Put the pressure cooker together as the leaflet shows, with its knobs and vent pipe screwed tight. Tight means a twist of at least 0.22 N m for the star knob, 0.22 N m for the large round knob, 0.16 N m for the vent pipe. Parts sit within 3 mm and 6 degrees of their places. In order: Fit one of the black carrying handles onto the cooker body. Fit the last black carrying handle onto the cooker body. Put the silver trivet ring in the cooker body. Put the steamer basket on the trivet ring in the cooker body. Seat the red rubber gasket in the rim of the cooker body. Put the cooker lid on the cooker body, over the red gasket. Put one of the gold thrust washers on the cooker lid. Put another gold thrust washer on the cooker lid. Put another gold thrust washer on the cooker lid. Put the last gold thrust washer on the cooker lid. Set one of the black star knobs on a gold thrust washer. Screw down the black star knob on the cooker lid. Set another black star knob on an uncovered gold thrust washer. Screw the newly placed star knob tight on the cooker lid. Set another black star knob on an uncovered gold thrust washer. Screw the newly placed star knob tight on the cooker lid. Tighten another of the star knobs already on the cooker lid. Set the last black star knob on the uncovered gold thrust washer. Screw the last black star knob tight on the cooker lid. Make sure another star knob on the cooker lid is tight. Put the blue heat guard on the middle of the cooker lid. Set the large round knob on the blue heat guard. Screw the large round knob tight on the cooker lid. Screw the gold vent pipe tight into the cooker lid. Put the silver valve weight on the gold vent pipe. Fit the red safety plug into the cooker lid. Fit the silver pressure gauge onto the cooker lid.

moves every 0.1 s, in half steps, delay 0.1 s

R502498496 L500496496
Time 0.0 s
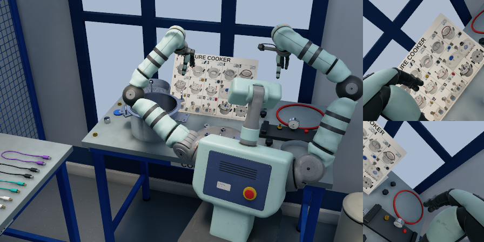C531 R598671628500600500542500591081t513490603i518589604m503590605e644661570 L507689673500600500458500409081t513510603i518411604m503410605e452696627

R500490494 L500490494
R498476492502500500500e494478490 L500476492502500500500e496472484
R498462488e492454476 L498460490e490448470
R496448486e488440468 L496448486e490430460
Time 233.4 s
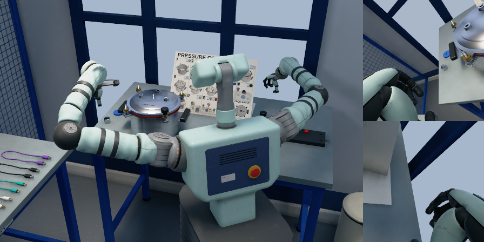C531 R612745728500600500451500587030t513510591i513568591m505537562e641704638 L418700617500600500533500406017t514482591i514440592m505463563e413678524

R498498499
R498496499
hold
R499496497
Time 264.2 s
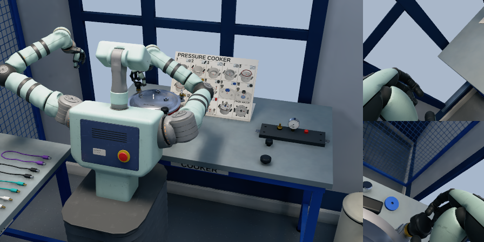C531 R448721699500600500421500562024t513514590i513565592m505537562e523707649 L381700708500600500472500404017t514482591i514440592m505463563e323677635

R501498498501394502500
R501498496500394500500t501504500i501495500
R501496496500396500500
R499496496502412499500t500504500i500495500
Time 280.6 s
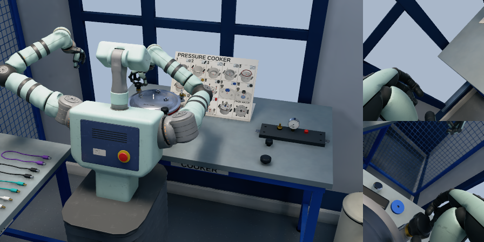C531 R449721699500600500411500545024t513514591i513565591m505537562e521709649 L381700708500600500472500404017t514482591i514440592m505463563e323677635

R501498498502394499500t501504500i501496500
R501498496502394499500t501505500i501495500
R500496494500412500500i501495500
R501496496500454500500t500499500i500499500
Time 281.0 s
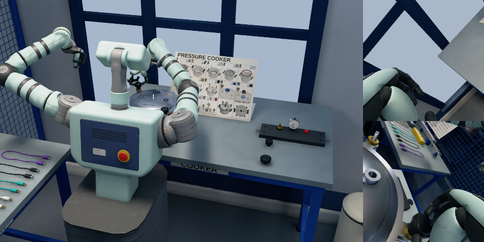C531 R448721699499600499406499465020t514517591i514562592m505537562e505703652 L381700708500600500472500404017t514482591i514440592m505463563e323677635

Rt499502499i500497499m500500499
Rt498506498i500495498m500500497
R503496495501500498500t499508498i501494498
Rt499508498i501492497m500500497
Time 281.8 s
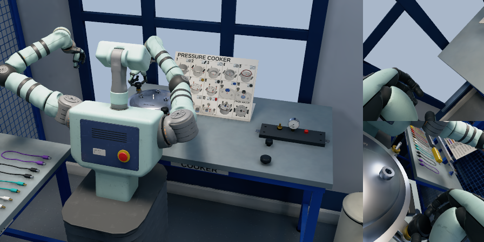C531 R448721699500600500413499452019t514517591i514560591m505537557e500700652 L380700708500600500472500404017t514482591i514440592m505463563e323677635

R503498497500604500500m500500498
R501498498501608502500t501507498i501493498m500500498
R501496498501608502500
R503496497501606502500t501508498i501492498m500501498e541488490
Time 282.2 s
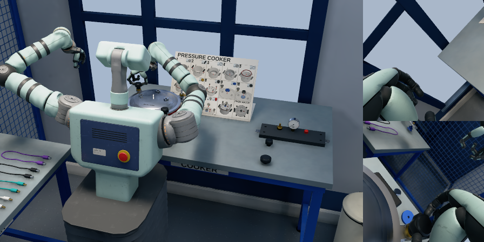C531 R448721699500600500403500524019t514517591i515561591m505537554e518709650 L381700708500600500472500404017t514482591i514440592m505463563e323677635

R503496497501604502500
R503496497501606502500
R503496497500606500500
R503496497500606500500
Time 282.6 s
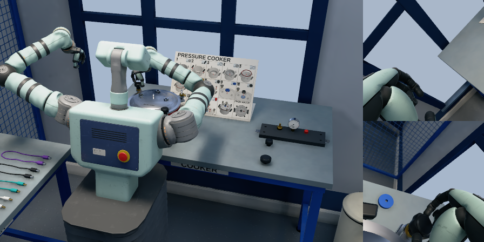C531 R448721699500600500450500587019t513518591i515561592m505538553e524702649 L380700708500600500472500404017t514482591i514440592m505463563e323677635

R503496497502608499500
R503496495501608498500
R503496495499606498500
R503496497502590499500e414446491
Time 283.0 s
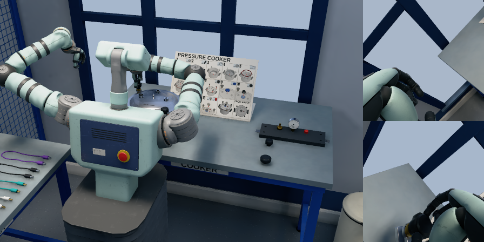C531 R448721699500600500528500596019t514518591i515561592m505538552e512683649 L380700708500600500472500404017t514482591i514440592m505463563e323677635

R505494494502548499500e452494501
R505494494499514498500e484526509
R505496494499530498500t500503499i500496499e465490495
R505498494500570500500t499500500i500500499
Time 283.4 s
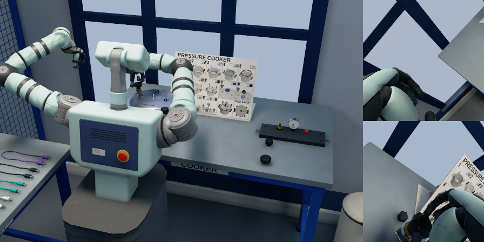C531 R448721699500600500565500576019t515518591i515561592m505538552e502679649 L380700708500600500472500404017t514482591i514440592m505463563e323677635

R503494495502570499500t499499500i500502500
R501492496502534499500t499498500
R503494497500480500500t499498500i499502500e513496501
R506498498500430500500t500498500e563502509
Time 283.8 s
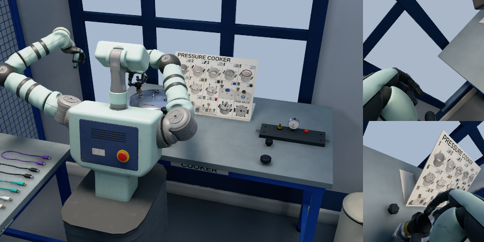C531 R448721699500600500589500545022t514516591i515564592m505538552e489672645 L380700707500600500472500404017t514482591i514440592m505463563e323677635

R503498497500402500500i500501500
R501498496500394500500t500499500i500501500m500499504
R499496498501394502500m500498506e597596520
R500496500501394502500t499500500i499500500m500499506
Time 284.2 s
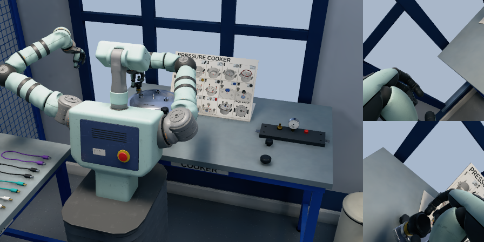C531 R449721699501600500544500590024t514514591i514565592m505537553e508677648 L381700707500600500472500404017t514482591i514440592m505463563e323677635

R502498499500394500500m500500504
R503498497500394500500
R503498497501394502500m500500502
R501498498501394502500m500500502
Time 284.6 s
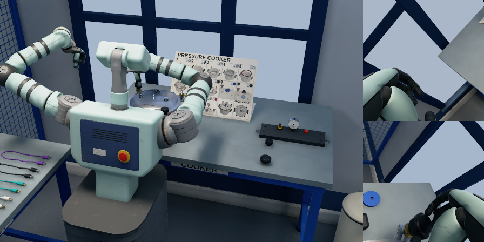C531 R448721699501600500465500594024t513514591i513565592m505536560e523697649 L381700708500600500472500404017t514482591i514440592m505463563e323678635

R502498499498394501500e484552503
R502498499498394501500m500500501
R499500498501394502500
R499498498501394502500i500499500m500500501
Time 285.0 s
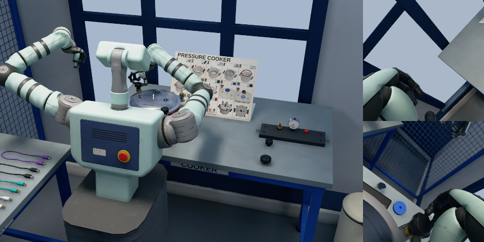C531 R449721699500600500408500539024t513514591i513565592m505536562e521707649 L381700708500600500472500404017t514482591i514440592m505463563e323677635

R501496496500394500500t501505500i501495500
R501496496500396500500
R501498496502424499500i501495500
R500498494502466499500t499499499i500498499
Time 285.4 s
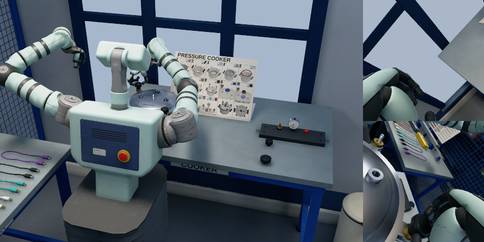C531 R448721699499600499408498460019t514517591i514562592m505536562e503701652 L381700708500600500472500404017t514482591i514440592m505463563e323677635

R503496495501520498500t499502498i500496498m500500498
R503496497501572496500t499506498i501494497m500500497
R505496496501598498500t500508498i501494498
R503496497500606500500t501508498i501492498m500500497e583540486
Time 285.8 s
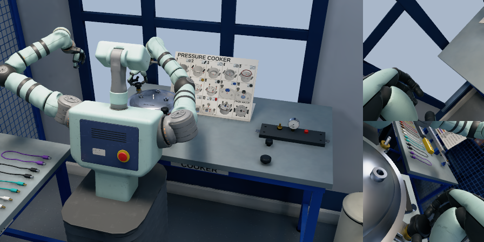C531 R448721699500600499405500470019t513517590i514560591m505536561e507702652 L380700708500600500472500404017t514482591i514440592m505463563e323677635

R503496497501608502500
R503498497502608501500m500500497
R503498497502606501500
R503498497501606502500m500500497e515460496
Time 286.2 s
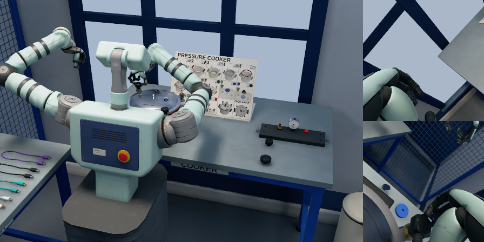C531 R448721699500600500412500548018t513518590i514560591m505536557e523706649 L380700708500600500472500404017t514482591i514440592m505463563e323677635

R503498497501608502500
R503496495500608500500
R503496495502608499500m500501498
R503496495502606499500
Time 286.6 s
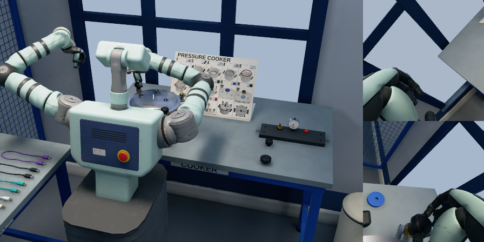C531 R448721699500600499474501597018t512518590i514561591m505536555e522693649 L380700708500600500472500404017t514482591i514440592m505463563e323677635

R503496495502608499500
R505496494502608499500
R505494494501580498500e423464493
R503494497501538498500t505506499e461506503
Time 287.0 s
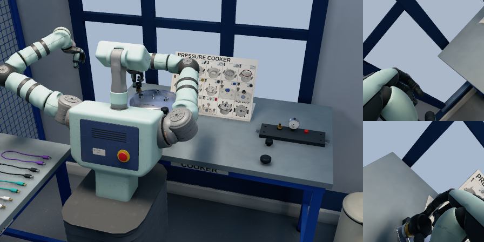C531 R448721699499600499551501586018t510518590i514561592m505537553e506676648 L380700708500600500472500404017t514482591i514440592m505463563e323677635

R499496498502516499500t505505499i501493498e483516505
R499496498502544499500t502502499i500497499
R499496498501578498500t500500499i500501500
R498494499503562497500t500499500i499502500
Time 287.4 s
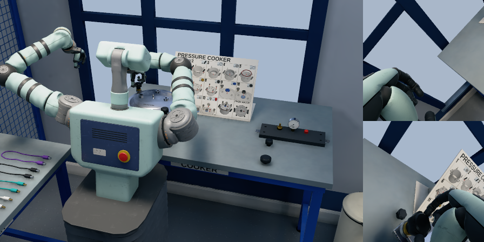C531 R449721699500600499574501567018t510518590i515560592m505537553e497675647 L381700708500600500472500404017t514482591i514440592m505463563e323677635

R499494498504526499500t500498500i499502500
Rt500497500i500501499
Rt500497500
Ri500501500
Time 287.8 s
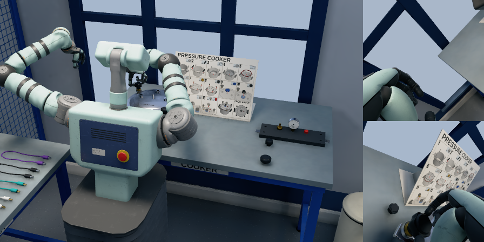C531 R448721699500600500590500544022t509516590i514564592m505537553e489671645 L380700708500600500472500404017t514482591i514440592m505463563e323677635

Rt502499500m500499504
R499496498500482500500m500500505
R502498499500444500500t503500501m500500505e553508512
R506500498500418500500m500500505
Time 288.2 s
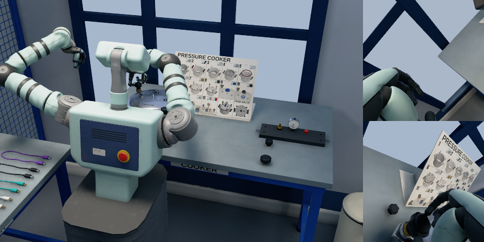C531 R448721699501600500587499549024t511514590i514565592m505537556e490671645 L380700708500600500472500404017t514482591i514440592m505463563e323677635

R505498496500410500500m500500504
R503496497501408502500m500500503
R499496498499406502500
R499498498500408500500t501505500i500495500
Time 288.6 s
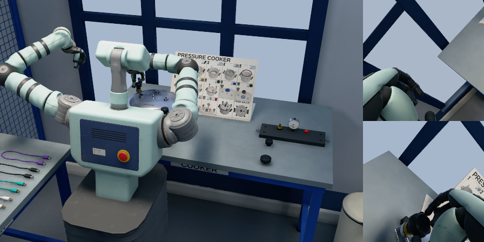C531 R449721699500600501538499593024t513514591i514565592m505537561e510679648 L381700708500600500472500404017t514482591i514440592m505463563e323677635

R501498498500408500500e559586502
R501498498501426502500i500497500
R503500497501462502500t500499500i500499500
R501498498500506500500t499500499i500497499
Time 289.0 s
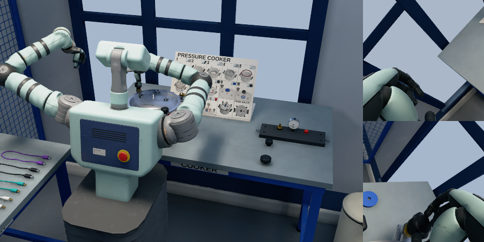C531 R449721699500600501474499597019t514518591i514562592m505537562e522695649 L381700708500600500472500404017t514482591i514440592m505463563e323677635

R499498496498550501500t499503499i501493498m500500497
R499498496498576501500t500506498i501492497
R501498496500586500500
R503498495502588499500t502503499i500496499
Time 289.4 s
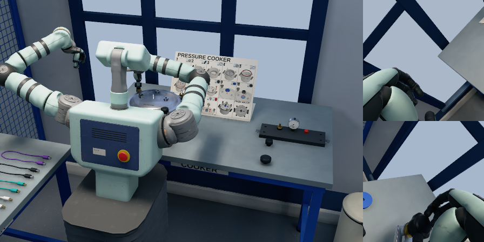C531 R448721699500600500501500600019t511518590i514561591m505537560e518689649 L380700708500600500472500404017t514482591i514440592m505463563e323677635

R505496494502588499500t502500500i500500501m500500502
R505494494502572499500t501499501i499501501
R503494497502538499500t501497501i499502500
R501496498500508500500t501499500i500500499
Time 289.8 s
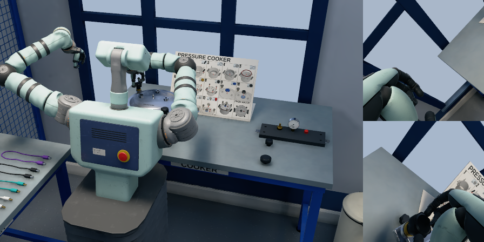C531 R449721699500600500559500581019t511517590i514562592m505537561e503675647 L381700708500600500472500404017t514482591i514440592m505463563e323677635

R501498498500490500500t501499500i500501500
R501498498500488500500t499496500i499504500
R501496498500494500500t499496500
Rt500497500i500503500
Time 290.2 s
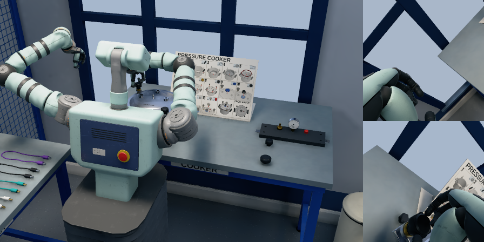C531 R449721699500600500558500582023t512515591i513564592m505537561e503675647 L381700708500600500472500404017t514482591i514440592m505463563e323677635

Rt501499500
Rm500500501
Rt502505500i501495500
hold
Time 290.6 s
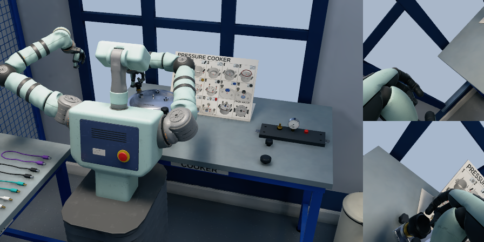C531 R448721699500600500557500582027t512512591i513567592m505537562e503675648 L380700708500600500472500404017t514482591i514440592m505463563e323677635

Ri500495500
Ri500495500
Rt500499500i500497499
Rt500509497i502489495m500500498
Rt501518494i503481490m500500497
Rt502521492i504480489
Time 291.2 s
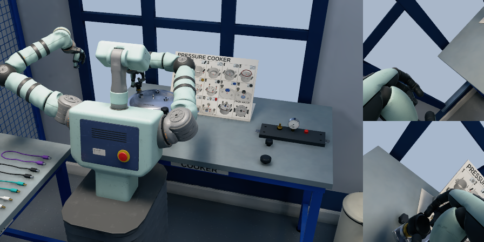C531 R449721699500600500557500582019t514517590i514560591m505537562e504675648 L381700708500600500472500404017t514482591i514440592m505463563e323677635

Rt502522492i504478489m500500497
Rt503523491
Ri504477488m500500497
Rt502523490
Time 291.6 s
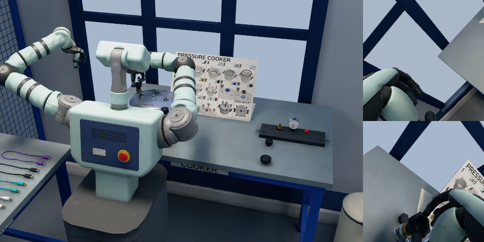C531 R449721699500600500557500582018t514518591i516560592m505537558e504675647 L381700707500600500472500404017t514482591i514440592m505463563e323677635

R499498498500502500500
R503498495500510500500m500500498
R503500495500516500500
R503500495502518499500
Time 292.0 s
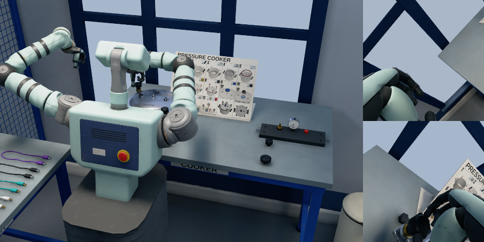C531 R449721699500600500560500580018t512518591i514560592m505537556e503674647 L380700708500600500472500404017t514482591i514440592m505463563e323677635

R503498495502520499500m500501498
R503498495500520500500
R503498495500520500500e479504500
R503498495500522500500
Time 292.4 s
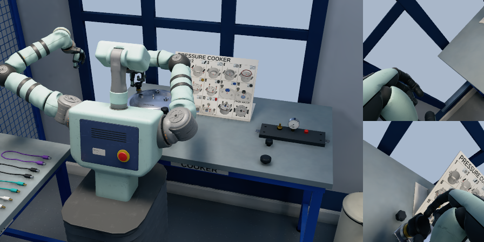C531 R448721699500600500570500571018t511518591i514560592m505538553e498672646 L380700708500600500472500404017t514482591i514440592m505463563e323677635

R503498495500522500500
R502498493502520499500
R502500493502520499500t508523489
R502500493500520500500e466486491
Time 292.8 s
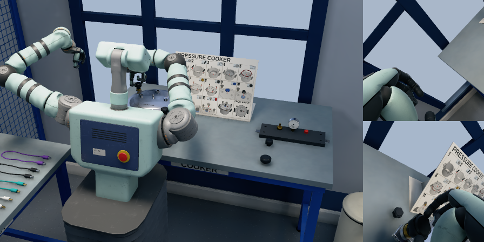C531 R449721699500600500580500560018t509518591i514560592m505538553e494671646 L380700708500600500472500404017t514482591i514440592m505463563e323678635

R502498493500518500500
hold
hold
hold
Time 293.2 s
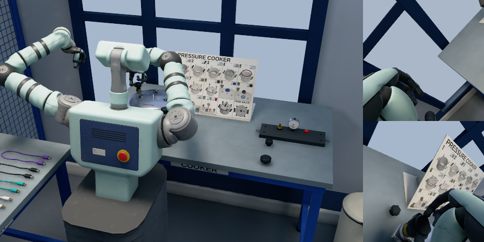C531 R449721699500600500586500552018t509518591i514560592m505538553e490669644 L380700708500600500472500404017t514482591i514440592m505463563e323677635

hold
R501496496500500500500
hold
Rt509523488i504478488
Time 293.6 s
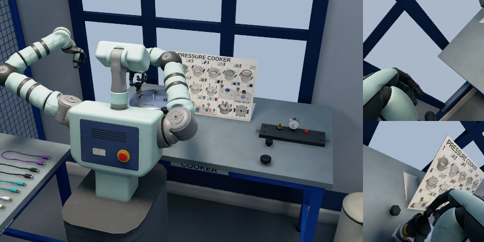C531 R449721699500600500585500553018t509518591i514560592m505538553e490669644 L381700708500600500472500404017t514482591i514440592m505463563e323677635

hold
Rt506516494i502484493
Rt500504499i499495499
Rt498499500i499500500
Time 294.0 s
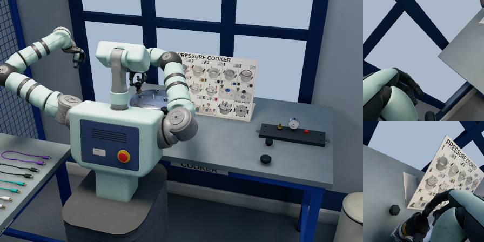C531 R449721699500600500585500552018t511518591i516560592m505538553e490669644 L381700707500600500472500404017t514482591i514440592m505463563e323677635

R501498498t499498500i499501500
Rt499497500i499502500
Rt500497500i499503500
Rt499494499i498507499m500499502
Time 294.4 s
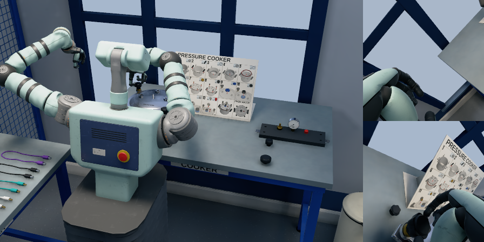C531 R449721699500600500585500552022t509516591i514562592m505538553e490669644 L380700708500600500472500404017t514482591i514440592m505463563e323677635

Rt501496499m500499506
Rt503498499i499503499m500498506
Rm500500506
Rt503500500m500500504
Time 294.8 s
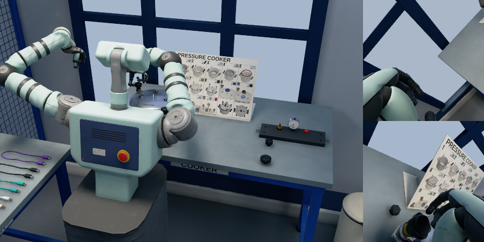C531 R449721699500600500586500552028t511511590i513568591m505536559e490669644 L380700708500600500472500404017t514482591i514440592m505463563e323677635

hold
hold
R501498498502478499500m500500501
R501498498502454499500
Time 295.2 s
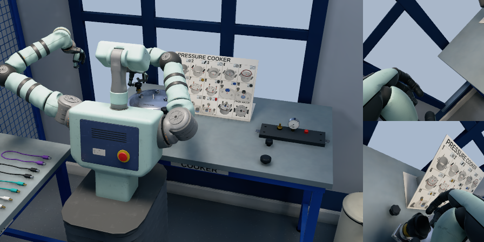C531 R448721699501600500584499554028t513511591i513568591m505536562e490669644 L380700708500600500472500404017t514482591i514440592m505463563e323677635

R505498496500446500500
R505498496500448500500
R501498498500468500500
hold
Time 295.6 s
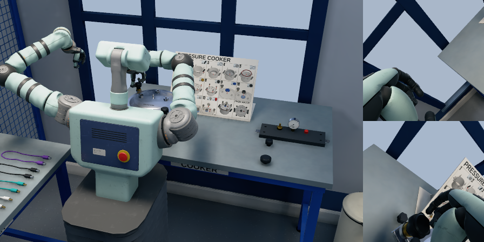C531 R449721699501600501558499581028t513511591i513568591m505536562e502672646 L381700708500600500472500404017t514482591i514440592m505463563e323677635

R499496496
R501496496501500502500t500503500i500497500
Rt501505500i501495500
hold
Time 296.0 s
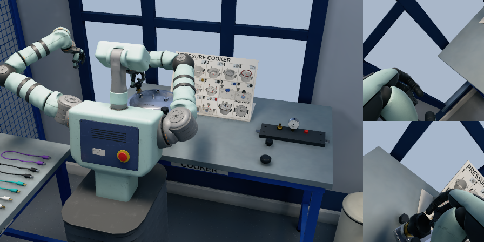C531 R448721699500600501557499582026t513513591i513566591m505536562e503672647 L380700708500600500472500404017t514482591i514440592m505463563e323677635

Ri501495500
Rt500502500i500495500
Ri500498500
Rt500501499i501496499
Rt501511497i502488495m500500498
Rt502519493i504480490m500500497
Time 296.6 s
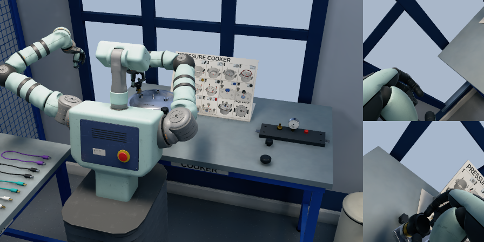C531 R449721699500600501557499582019t513517590i514561591m505536562e503672647 L381700708500600500472500404017t514482591i514440592m505463563e323677635

Rt502521493i504480490
Rt503523491i504477488m500500497
hold
Rt502524490m500500497
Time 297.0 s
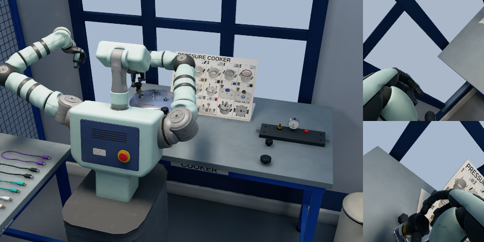C531 R449721699500600501557499582018t513518591i519560592m505536559e503672647 L381700708500600500472500404017t514482591i514440592m505463563e323677635

Rt505523490
R506498492500502500500
R507500494500510500500m500500497
R505500494500518500500
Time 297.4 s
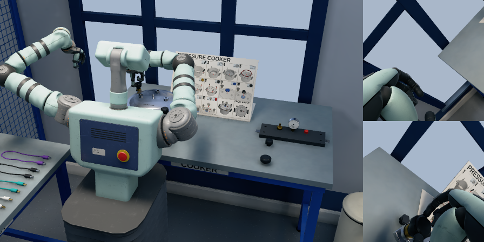C531 R448721699500600501557500582018t511518591i515560592m505536556e503672647 L380700708500600500472500404017t514482591i514440592m505463563e323677635

R504500493500520500500
R506500492500520500500
R506500492500522500500t508523489m500501499
R506500492500524500500
